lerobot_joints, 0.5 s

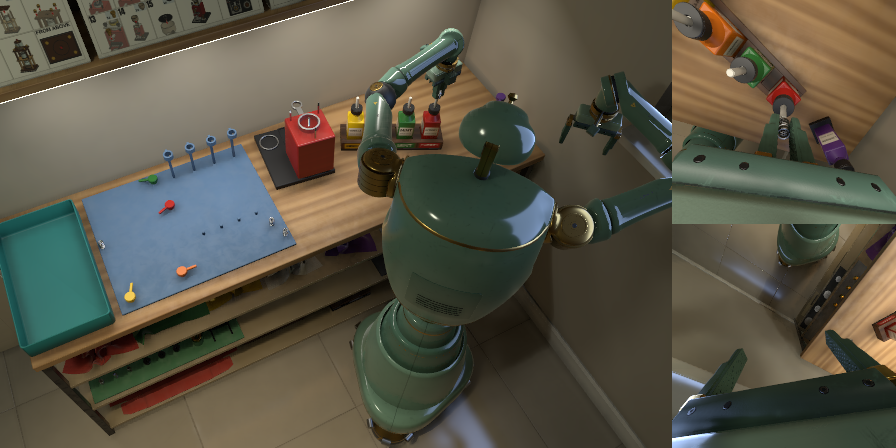R joints 125 57 -94 114 -112 127 -166, 397 -261 1185, 0 0 -100, 0 100 0, 110. L joints 85 20 -65 60 116 -129 -45, 605 181 1033, 0 0 -100, 80 -60 0, 15. Torso joints 353. Base. Camera -908 78 2451, 53 15 -83, 32 -95 4
{"right_j1.pos": 125.3, "right_j2.pos": 56.9, "right_j3.pos": -94.4, "right_j4.pos": 114.4, "right_j5.pos": -112.2, "right_j6.pos": 126.9, "right_j7.pos": -165.8, "right_grip.pos": 100, "left_j1.pos": 85.3, "left_j2.pos": 20.0, "left_j3.pos": -65.0, "left_j4.pos": 60.1, "left_j5.pos": 116.3, "left_j6.pos": -128.9, "left_j7.pos": -45.2, "left_grip.pos": 14, "t1.pos": 353.0, "forward.pos": 0.0, "left.pos": 0.0, "turn_left.pos": 0.0}

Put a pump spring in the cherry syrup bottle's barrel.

{"right_j1.pos": 125.3, "right_j2.pos": 56.9, "right_j3.pos": -94.4, "right_j4.pos": 114.4, "right_j5.pos": -112.2, "right_j6.pos": 126.9, "right_j7.pos": -165.8, "right_grip.pos": 100, "left_j1.pos": 84.8, "left_j2.pos": 20.8, "left_j3.pos": -65.1, "left_j4.pos": 61.6, "left_j5.pos": 116.4, "left_j6.pos": -128.8, "left_j7.pos": -44.7, "left_grip.pos": 0, "t1.pos": 353.2, "forward.pos": -0.1, "left.pos": -0.2, "turn_left.pos": 0.0}
